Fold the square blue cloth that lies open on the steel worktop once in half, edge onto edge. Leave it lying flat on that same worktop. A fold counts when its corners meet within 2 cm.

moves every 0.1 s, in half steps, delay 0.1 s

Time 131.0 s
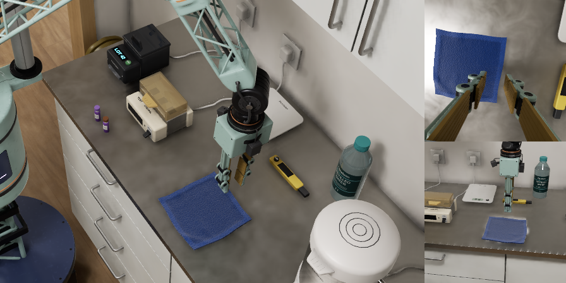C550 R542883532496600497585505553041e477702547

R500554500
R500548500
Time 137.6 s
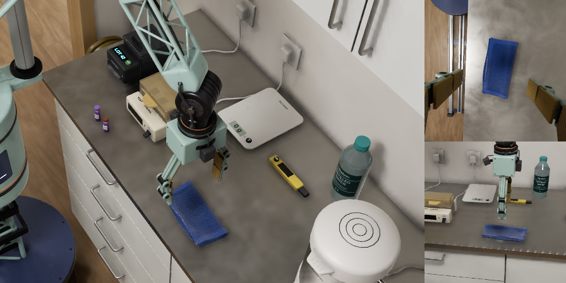C550 R515865516501600500585500553143e452683538

hold
hold
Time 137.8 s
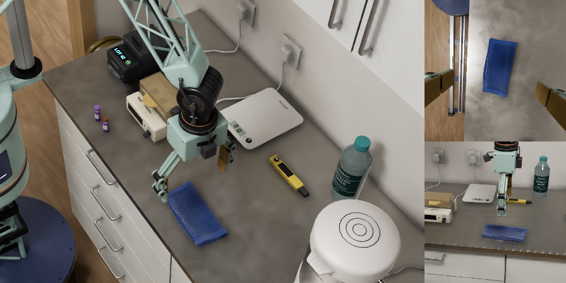C550 R515863516500600500585500553172e450682538

hold
hold
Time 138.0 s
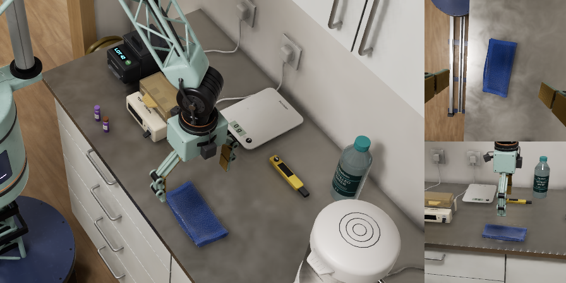C550 R515863516500600500585500553176e451682538

hold
hold
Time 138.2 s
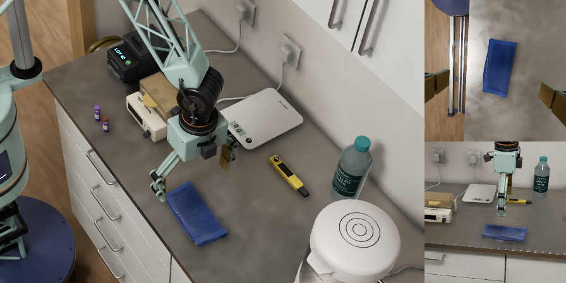C550 R515863516500600500585500553176e451682538

hold
hold
